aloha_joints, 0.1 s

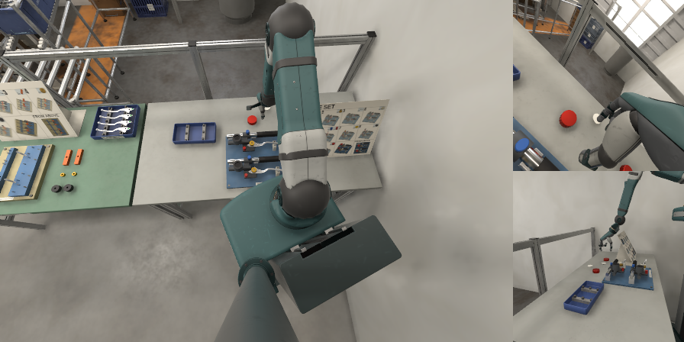R joints 18 56 108 -17 0, 575 -152 175, -6 2 -100, 95 -31 -6, 38, tips 15 10 124, 15 84 125, 6 43 74. Torso joints 925. Base. Head -25 68. Camera -9 149 1002, 34 -16 -93, -42 -91 0
[0.315, 0.971, 1.887, -0.298, 0.005, 0.40, 0.015, 0.010, 0.124, 0.015, 0.084, 0.125, 0.006, 0.043, 0.074, 0.925, 0.000, 0.000, 0.000, -0.437, 1.188]

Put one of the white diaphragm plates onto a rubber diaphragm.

[0.351, 1.071, 1.688, -0.199, 0.004, 0.40, 0.015, 0.010, 0.124, 0.015, 0.084, 0.125, 0.006, 0.043, 0.074, 0.925, 0.000, 0.000, 0.000, -0.437, 1.188]
